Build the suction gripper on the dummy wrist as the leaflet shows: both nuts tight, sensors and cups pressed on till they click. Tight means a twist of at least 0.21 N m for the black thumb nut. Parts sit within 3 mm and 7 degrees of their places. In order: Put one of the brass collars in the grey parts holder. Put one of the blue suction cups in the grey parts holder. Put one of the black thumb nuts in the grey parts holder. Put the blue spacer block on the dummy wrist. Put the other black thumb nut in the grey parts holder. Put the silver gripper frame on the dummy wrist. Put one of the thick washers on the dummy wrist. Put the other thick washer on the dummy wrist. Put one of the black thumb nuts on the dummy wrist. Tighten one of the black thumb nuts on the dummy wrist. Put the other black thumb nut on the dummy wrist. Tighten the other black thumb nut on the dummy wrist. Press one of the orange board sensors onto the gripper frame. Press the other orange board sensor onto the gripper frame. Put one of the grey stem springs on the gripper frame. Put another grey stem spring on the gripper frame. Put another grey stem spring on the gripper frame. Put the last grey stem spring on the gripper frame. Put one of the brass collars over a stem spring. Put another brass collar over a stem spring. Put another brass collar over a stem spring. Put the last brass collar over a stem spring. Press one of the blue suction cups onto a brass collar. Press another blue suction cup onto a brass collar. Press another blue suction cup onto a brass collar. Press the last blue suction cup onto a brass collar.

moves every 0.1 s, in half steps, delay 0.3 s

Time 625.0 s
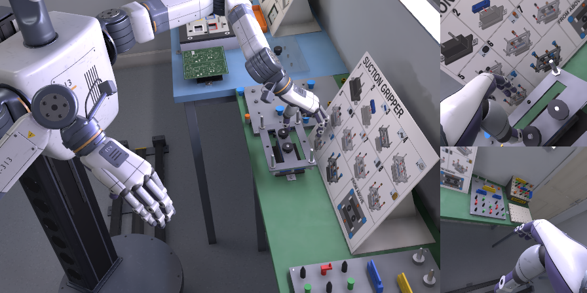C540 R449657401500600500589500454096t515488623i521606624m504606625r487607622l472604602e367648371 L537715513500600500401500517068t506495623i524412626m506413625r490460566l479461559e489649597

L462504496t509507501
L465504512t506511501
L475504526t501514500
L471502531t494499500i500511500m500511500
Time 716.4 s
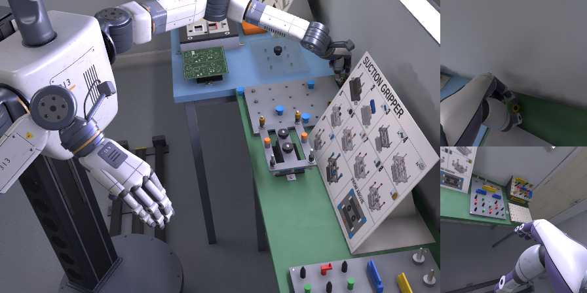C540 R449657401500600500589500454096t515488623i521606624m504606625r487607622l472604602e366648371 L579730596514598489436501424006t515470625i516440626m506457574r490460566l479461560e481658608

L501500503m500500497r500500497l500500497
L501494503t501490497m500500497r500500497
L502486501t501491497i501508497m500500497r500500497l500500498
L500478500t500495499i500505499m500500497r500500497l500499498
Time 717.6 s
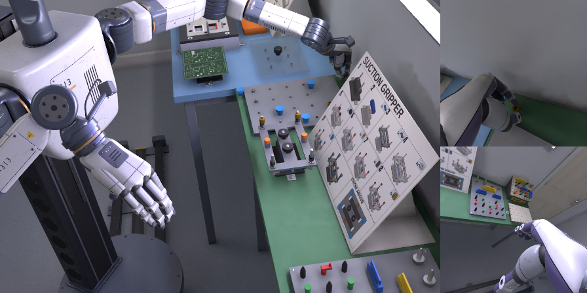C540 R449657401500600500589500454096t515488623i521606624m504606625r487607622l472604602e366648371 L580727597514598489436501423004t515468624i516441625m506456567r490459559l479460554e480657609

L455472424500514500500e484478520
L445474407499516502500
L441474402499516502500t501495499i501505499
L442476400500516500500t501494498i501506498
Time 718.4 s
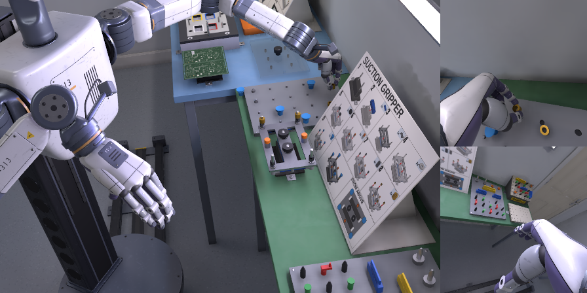C540 R449657401500600500589500454096t515488623i521606624m504606625r487607622l472604602e367648371 L565719572512598488426501433004t516467624i516441625m506456567r490459559l478460554e477654613

L448474395500518500500t501493498i501507498
L455472392500516500500
L461472391499516502500t501495499i500505499m500500501
L469470389499516502500t501496499i500504499m500500502r500501501l501500501
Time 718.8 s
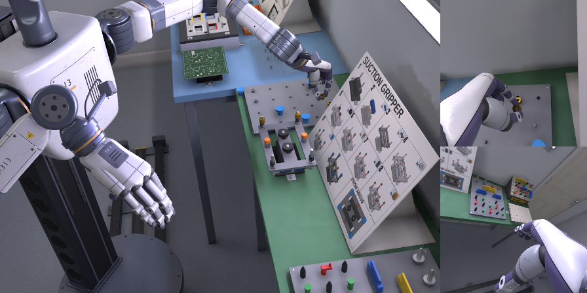C540 R449657401500600500589500454096t515488623i521606624m504606625r487607622l472604602e367648371 L554714552511598486418501442003t516467624i516442625m506456564r490457557l478459552e479653611

L475470388499518502500t500497500m500500503r500501502l501501502e541488436
L480470387500518500500t500497499m500500503r500501503e540484431
L483468387500516500500l500501502
L484470385500516500500
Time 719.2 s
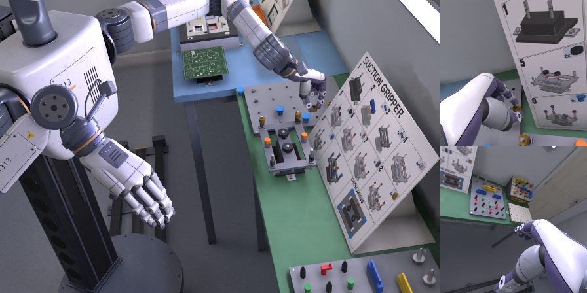C540 R449657401500600500589500454096t515488623i521606624m504606625r487607622l472604602e367648371 L545708530509598485413501452004t516467624i516441625m507456564r490457557l478459552e486652602

L484470385500518500500i500503499m500500501
L484478392500516500500i501504499e526492419
L484492402500514500500e520492424
L490510430500512500500
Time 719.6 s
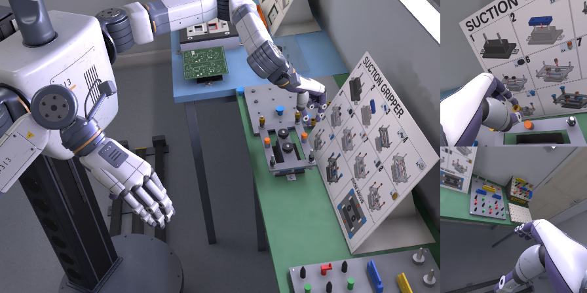C540 R449657401500600500589500454096t515488623i521606624m504606625r487607622l472604602e367648371 L541702508507598484408501462004t516468624i516441625m507456567r490458560l478460554e493650587

L494528462
L500530490
L500520500
hold
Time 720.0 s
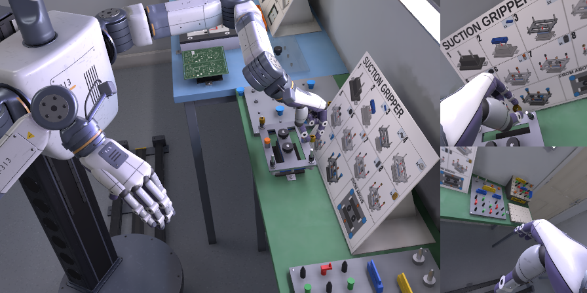C540 R449657401500600500589500454096t515488623i521606624m504606625r487607622l472604602e367648371 L538700489505599484404501472004t516468624i516442625m507456568r490458560l478460555e498649572

hold
hold
L500502500
hold
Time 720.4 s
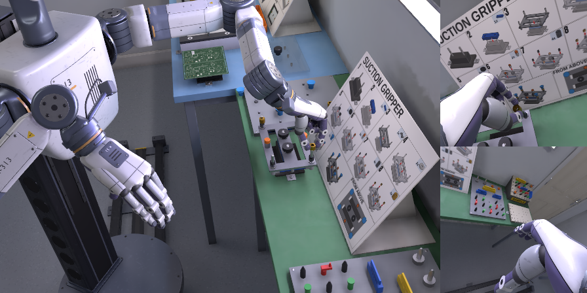C540 R449657401500600500589500454096t515488623i521606624m504606625r487607622l472604602e367648371 L538704487505598483404501473004t516468624i516442625m507456568r490458560l478460555e498651571

L499508502
L500512500
L500518500
L500520500
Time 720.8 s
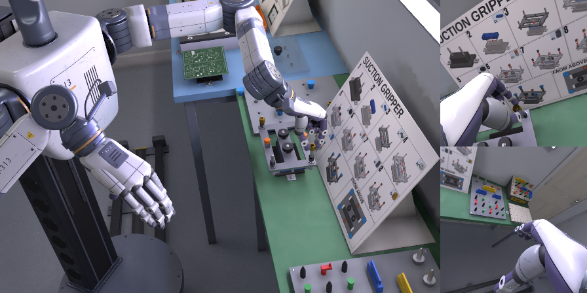C540 R449657401500600500589500454096t515488623i521606624m504606625r487607622l472604602e367648371 L538704487505598483404501473004t516468624i516442625m507456568r490458560l478460555e498651571

L500522500
L500518500t501497500i500503499
L500510500t500499500i500501500
Lt500501500i500499500
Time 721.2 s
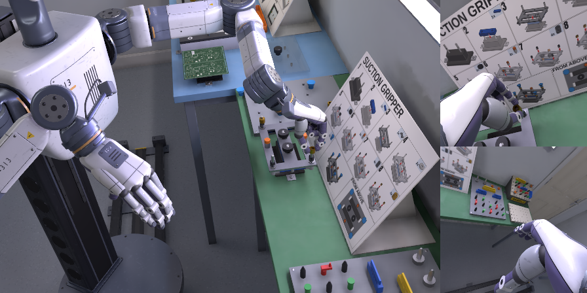C540 R449657401500600500589500454096t515488623i521606624m504606625r487607622l472604602e367648371 L538707487505598483404501473004t516468624i516442625m507456568r490458560l478460555e498653571

Lt500503500i500496500
Lt500505500i500495500
Lt500506500i499492500m500500502r500500502l500500502
Lt500502500m500501504r500502503
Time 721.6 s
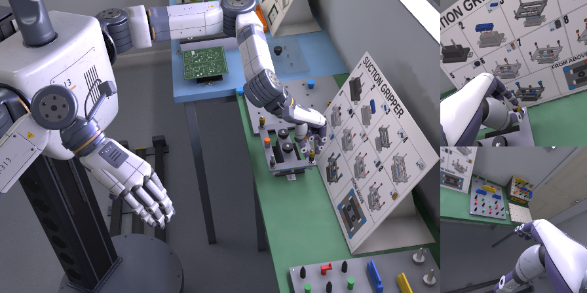C540 R449657401500600500589500454096t515488623i521606624m504606625r487607622l472604602e367648371 L538710487505598483404501473006t516469625i516441626m507456568r490458560l478460555e498654571

Lr500501504
Lm500501503r500501503l500500502
Lm500500502
Lm500500502r500500502
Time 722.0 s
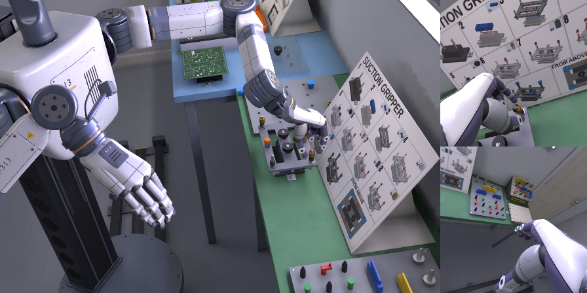C540 R449657401500600500589500454096t515488623i521606624m504606625r487607622l472604602e367648371 L538710487505598483404501473014t515474625i516434625m507456570r490459562l478460556e498654571

Ll501500501
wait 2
L501474503l500501501
L499450512500502500500e499470516
L497444544502506501500
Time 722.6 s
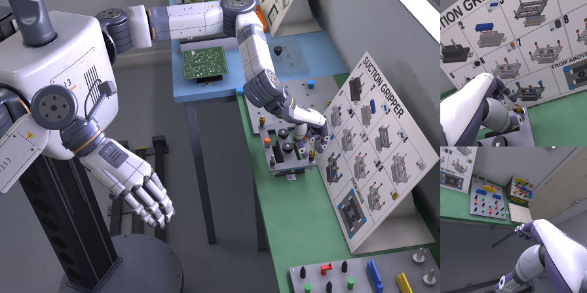C540 R449657401500600500589500454096t515488623i521606624m504606625r487607622l472604602e367648371 L538710487505598483404501473014t516473625i515432626m507457574r490460566l479460559e498654571

L492464579504512501500t500501500
L488490606506514502500
L489506616506516502500
L489516619506516502500
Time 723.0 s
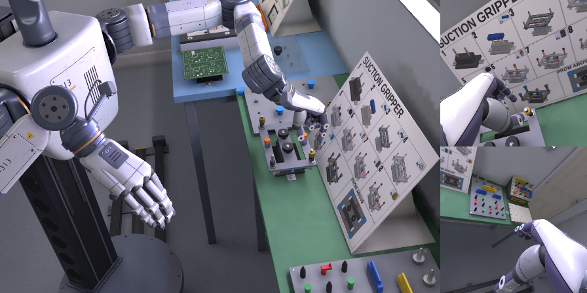C540 R449657401500600500589500454096t515488623i521606624m504606625r487607622l472604602e367648371 L538702492505599484403501475014t516473625i515432626m507457574r490460566l478461559e497650574

L489516616507516500500e440502609
L488518617507514500500e433500605
L487516615504514501500e425500596
L490518617506516502500
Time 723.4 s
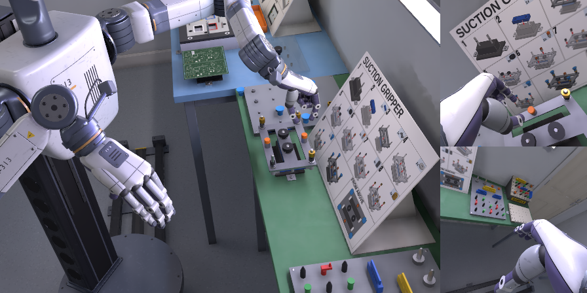C540 R449657401500600500589500454096t515488623i521606624m504606625r487607622l472604602e366648371 L535703515503599488401501486015t515474625i515432626m507457574r490460566l478461559e489650596

L496518616506516502500i500499500
L512524610506516502500
L534528603506514502500
L565532578507514500500
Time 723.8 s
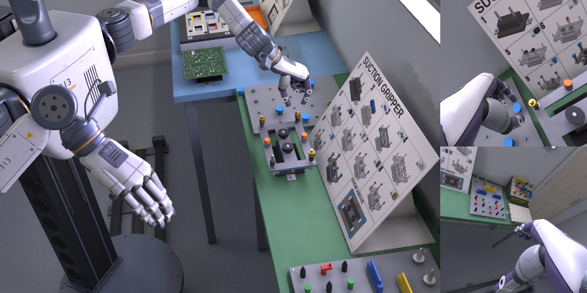C540 R449657401500600500589500454096t515488623i521606624m504606625r487607622l472604602e366648371 L533706539502600492400501497015t515474625i515432626m507457574r490460566l478461559e474650616

L589536554507514500500
L603538529506516499500
L601536516504514501500
L582534508504510501500
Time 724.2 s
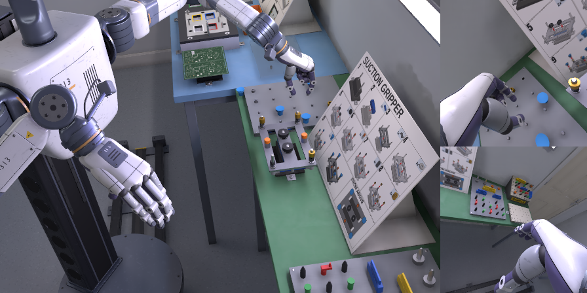C540 R449657401500600500589500454096t515488623i521606624m504606625r487607622l472604602e366648371 L542712558500600496400501507015t515474625i515431626m507457574r490460566l478461559e464651625

L557530502503508499500e537502467
L529520500
hold
hold
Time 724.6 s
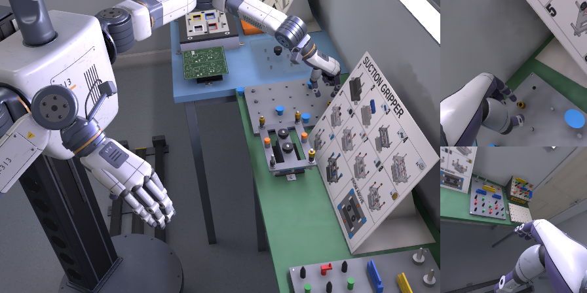C540 R449657401500600500589500454096t515488623i521606624m504606625r487607622l472604602e366648371 L560719561499600499401499516015t515474625i515431626m507457574r490460566l478461559e472653618

hold
hold
L501516498
L503530499503500499500
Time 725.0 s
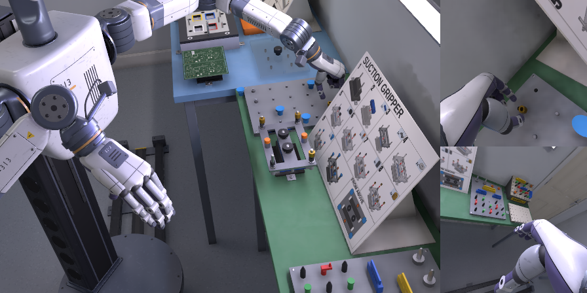C540 R449657401500600500589500454096t515488623i521606624m504606625r487607622l472604602e367648371 L562721561500600499401500517015t515474625i515431626m507457574r490460566l478461559e475652616

L502536501
L500528500
L498516499
hold
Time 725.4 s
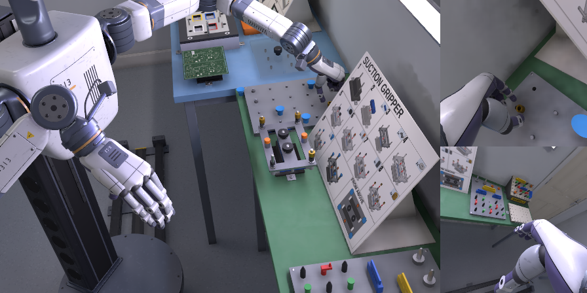C540 R449657401500600500589500454096t515488623i521606624m504606625r487607622l472604602e366648371 L563724561500600501401500517015t515474625i515431626m507457574r490460566l478461559e475653615

hold
Lt500495500i500505500
hold
Lt500494500i500506500
Lt500495500i501506500
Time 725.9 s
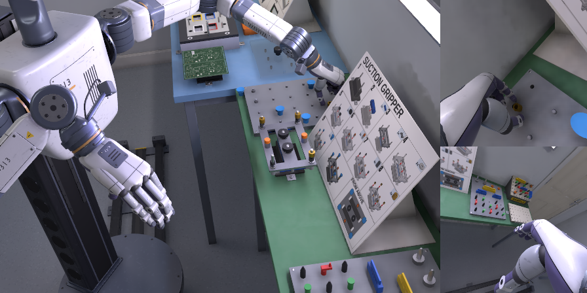C540 R449657401500600500589500454096t515488623i521606624m504606625r487607622l472604602e366648371 L562727561500600501401500517015t515474625i515431625m507457574r490460566l478461559e476654614

Lt499498499i500503499
L500500500t500494498i501508498m500500499r500500499l501500499
L500496500t501490497i502512497m500500497r500500497l501500497
L500486500t501489497i502512497
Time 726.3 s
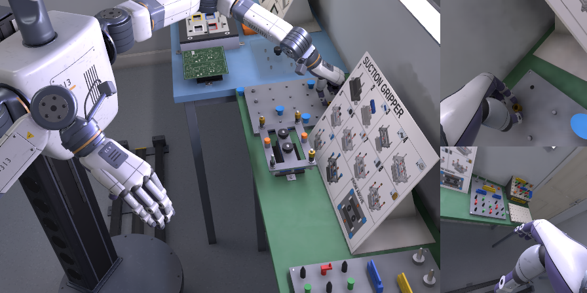C540 R449657401500600500589500454096t515488623i521606624m504606625r487607622l472604602e366648371 L563727561501600500401501517007t515468625i515436626m507457574r490460566l478461559e476654614

L500478500m500500497r500500497l501500497
L500480500m500500497r500500497l501499498
Lm500500497l501499498
Lm500500497r500500497l500500498
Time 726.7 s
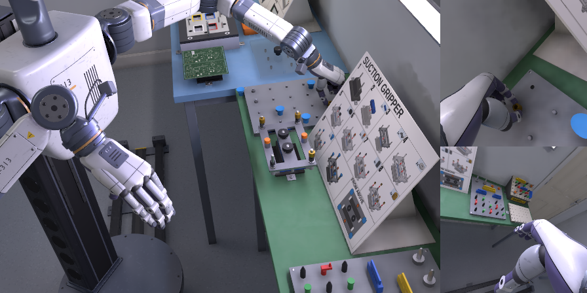C540 R449657401500600500589500454096t515488623i521606624m504606625r487607622l472604602e366648371 L563726561500600501401500517002t515466624i516440625m507457571r490460564l479461557e476654614

hold
Li501509497m500500497r500499497l500500498
L498488499t501491497i501508497m500500497l500499498
L498464499500498500500m500500497r500499498
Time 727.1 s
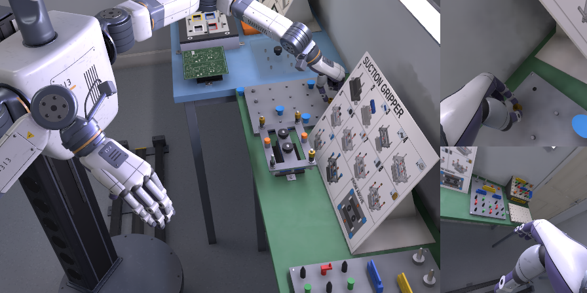C540 R449657401500600500589500454096t515488623i521606624m504606625r487607622l472604602e366648371 L563723561500600501401500517002t515466624i516440625m507457567r490460560l479460554e475653615

L496436492m500499498l500499499
L488418482t500491497i501510497r499499499l500499499
L474418460
L461434437500498500500i502510497r500499499l500499499
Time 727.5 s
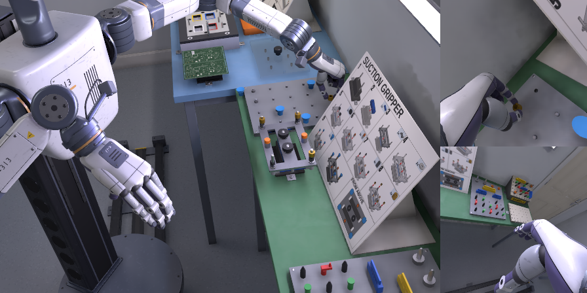C540 R449657401500600500589500454096t515488623i521606624m504606625r487607622l472604602e366648371 L562719561500600501401500516002t516465624i516440625m507456564r490459557l479460552e475653615

L450456417r500499499e513486487
L443480410e519488479
L439492408500498500500e524492473
L439500408e529498469
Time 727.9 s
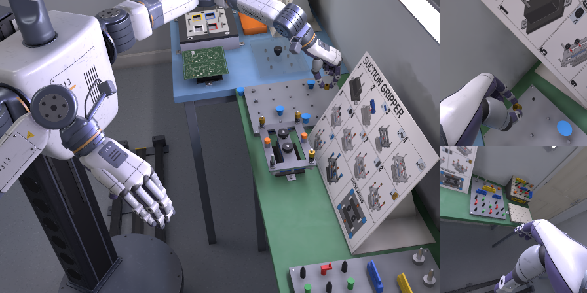C540 R449657401500600500589500454096t515488623i521606624m504606625r487607622l472604602e366648371 L556704552501600500401500515002t515465624i516440625m507456563r490458556l478458551e474650616

L441498406e534496458
L442498404
L441498406500498500500
L441498406
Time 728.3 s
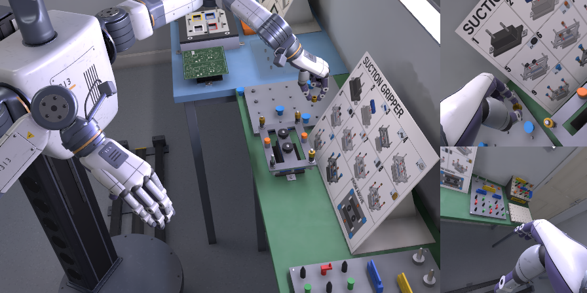C540 R449657401500600500589500454096t515488623i521606624m504606625r487607622l472604602e366648371 L544703534501600501401501514002t515465623i516440625m507456563r490458556l478458551e479649611

L439500408
L439498408501498503500e541494426
L439498405e540492416
L441498406e537488411
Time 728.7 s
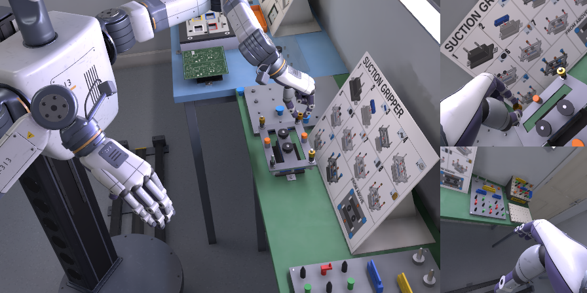C540 R449657401500600500589500454096t515488623i521606624m504606625r487607622l472604602e367648371 L532702515501600500401501513002t515465623i516440625m507456563r490458556l478458551e486648601

L443498410500500500500
L449498419500498500500
L459504436
L474514460t501491498r500499500
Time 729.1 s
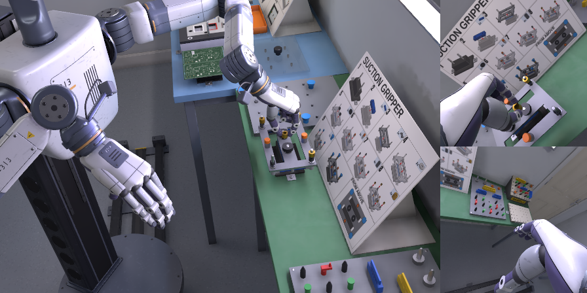C540 R449657401500600500589500454096t515488623i521606624m504606625r487607622l472604602e366648371 L520702496500600501401500512002t515465623i516440625m507456563r490458556l478458551e494647585

L488516482
L496512495
hold
hold
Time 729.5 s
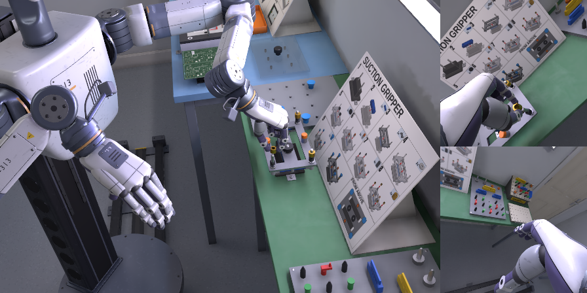C540 R449657401500600500589500454096t515488623i521606624m504606625r487607622l472604602e367648371 L513703485500600501401500511002t515465624i516440625m507456563r490457556l478458551e498647571

Lt502492497i501509497
Lt501493498i500508498
L498500499
Lt500492498
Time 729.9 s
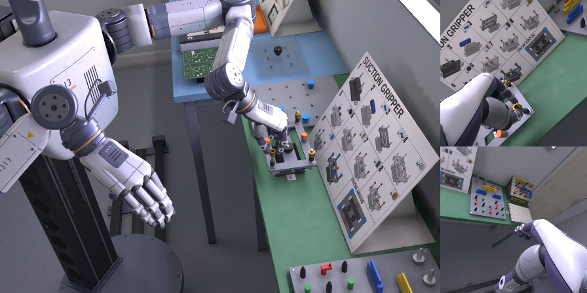C540 R449657401500600500589500454096t515488623i521606624m504606625r487607622l472604602e367648371 L513704485500600501401500511002t515465624i516440625m507456563r490457556l478458551e498648570

L498504499t500493498i501508497
L499510502t500494498i501507497
L499518502t500495499i501506498l500500501
L500522500t500494498m499500501r500501501
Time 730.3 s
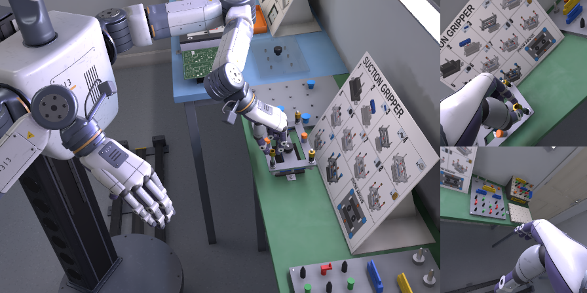C540 R449657401500600500589500454096t515488623i521606624m504606625r487607622l472604602e367648371 L512704484500600501401500511003t516465624i515440625m507456563r490457556l478458551e498648570

L500520500t500491497i501509497
L500518500t500493498i501508498m500499500r499500500
Lt500498499i500503499m501500499r500499499
Lt500502500i500499500
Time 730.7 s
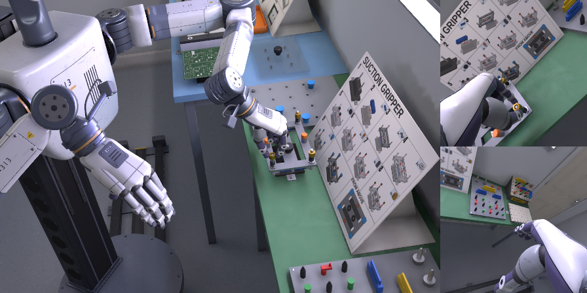C540 R449657401500600500589500454096t515488623i521606624m504606625r487607622l472604602e367648371 L512708485500600501401500511003t516465624i516440625m506456564r490457557l478458551e498650570

Lt500504500i500497500
Lt500505500i500495500
Lt500506500i500494500m499501505r500502504l500500501
Lt499505500i499496500m499501506r500501504l501503503
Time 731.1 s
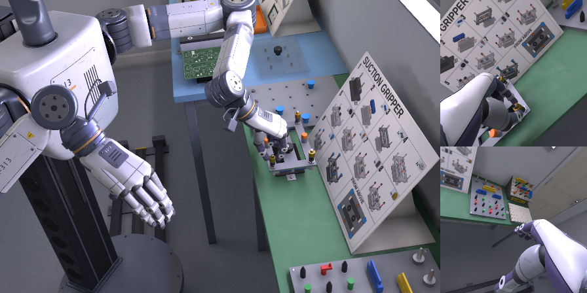C540 R449657401500600500589500454096t515488623i521606624m504606625r487607622l472604602e367648371 L512710485500600501401500511005t516467624i515439625m507455563r490457556l478458552e498651570

Lm499499507r500501505l501501503
Lm500500504l501502505
Lm500499504
Lm500500502r500500502l500501504
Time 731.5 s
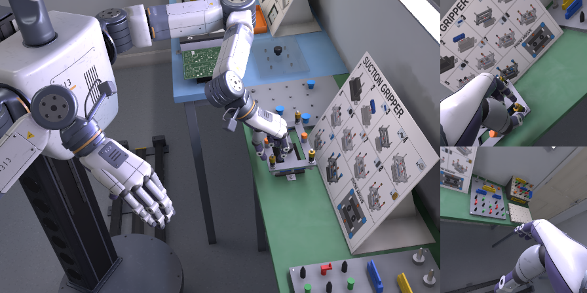C540 R449657401500600500589500454096t515488623i521606624m504606625r487607622l472604602e367648371 L512710485500600501401500511013t516473624i515432625m506457568r490458560l478460554e498651570

Lm500500502l500500502
Lm500500502r500500502l500500502
hold
L500486500m500500502r500501501e502488501
L500462500r500501501e499476504
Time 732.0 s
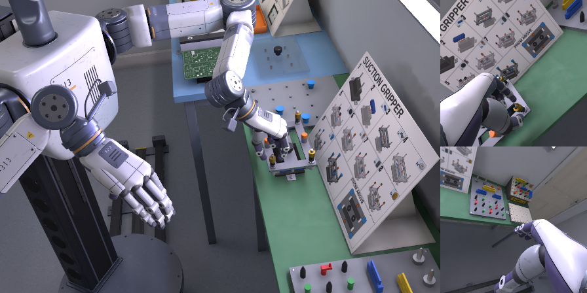C540 R449657401500600500589500454096t515488623i521606624m504606625r487607622l472604602e367648371 L512709485500600501401500511014t515474624i515432625m506456573r490458564l478461559e498651570

L498438513500510500500e494466523
L492426536500522500500r500501501e485466560
L488438567500534500500t500501500i500499500e471474599
L483474595500538500500e455494627
L480506610500538500500t500502500i500499500e438512644
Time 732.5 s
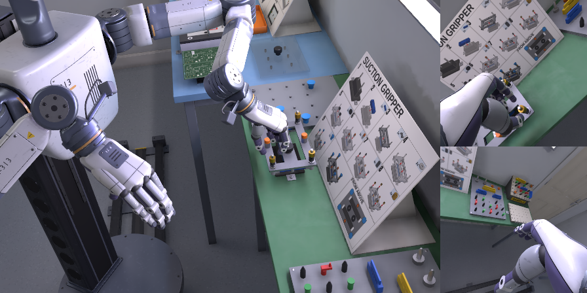C540 R449657401500600500589500454096t515488623i521606624m504606625r487607622l472604602e366648371 L512703485500600501401500514014t515474624i515432625m507456574r490459565l478461560e498647571

L481520613499538502500e420518649
L481524613499540502500t500502500i500498500
L479526612499540502500
L480524610500538500500t500502500i500498500
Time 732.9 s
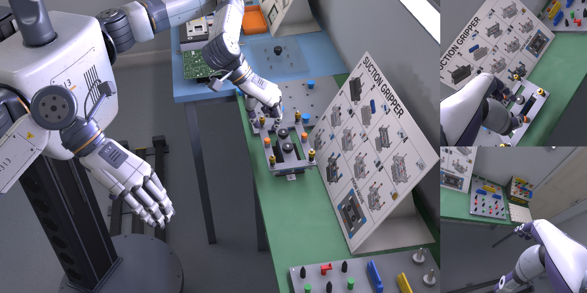C540 R449657401500600500589500454096t515488623i521606624m504606625r487607622l472604602e366648371 L509696502501600501407500537016t515475624i515431625m507456574r490460566l478461560e490645595

L481524613502538501500
L480524610502538501500t500502500i500498500
L481524613500540500500
L482524611500540500500t500502500i500498500
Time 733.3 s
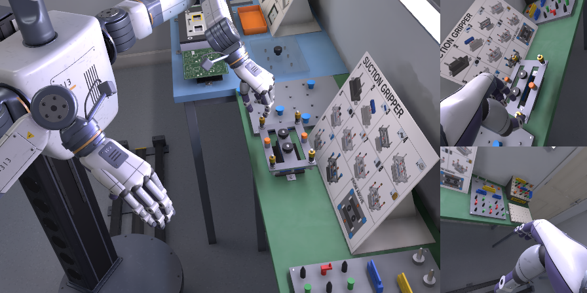C540 R449657401500600500589500454096t515488623i521606624m504606625r487607622l472604602e366648371 L506701524500600500420500561019t515477624i515429625m507456575r490460566l478461560e469649621

L481524613500540500500e385508540
L482526611500540500500e404512527
L481526613499540502500e417510518
L481526613501540503500e431508513
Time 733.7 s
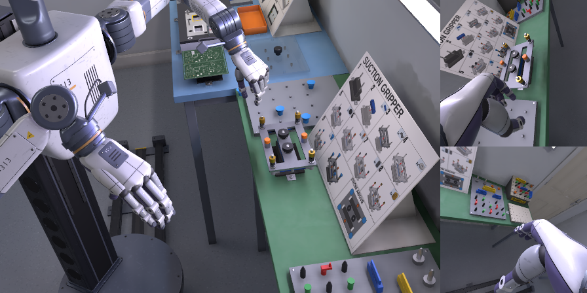C540 R449657401500600500589500454096t515488623i521606624m504606625r487607622l472604602e366648371 L502706547500600500439500579022t515479624i515427625m507456575r490460566l478461560e444651636

L479524612502540501500e444510508
L481526606500540500500e462516503
L483532600500540500500
L486540580502532501500
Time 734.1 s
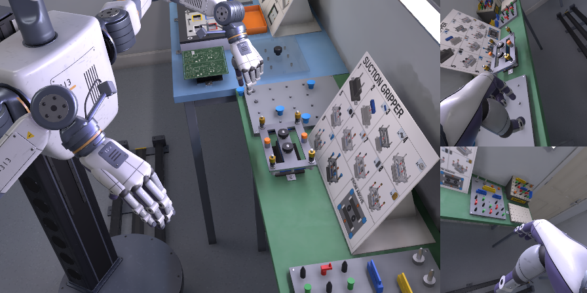C540 R449657401500600500589500454096t515488623i521606624m504606625r487607622l472604602e366648371 L498711569500600500462500592023t515480624i515427625m507456575r490460566l478461560e426652640

L493548546502520501500
L498542518502510501500
L501524503
hold
